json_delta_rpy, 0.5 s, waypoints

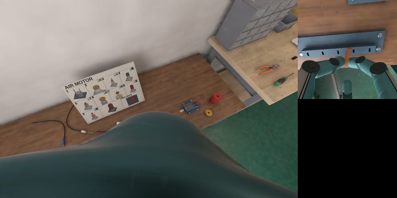R -103 436 52, -9 -3 -100, -4 -100 4, 30, tips 0 -14 152, 8 5 153, -39 23 153. Base. Camera 91 9 840, 44 6 -90, 14 -99 0

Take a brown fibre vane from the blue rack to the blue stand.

{"arm": {"position": {"x": 47.1, "y": 25.5, "z": 5.8}, "rotation": {"roll": -5.8, "pitch": 19.0, "yaw": -19.0}, "grip": 0.10, "thumb": {"thumb_x": 0.0, "thumb_y": 2.8, "thumb_z": -0.3}, "index": {"index_x": -4.0, "index_y": -2.3, "index_z": -2.1}, "middle": {"middle_x": -0.3, "middle_y": 0.1, "middle_z": 0.0}}}
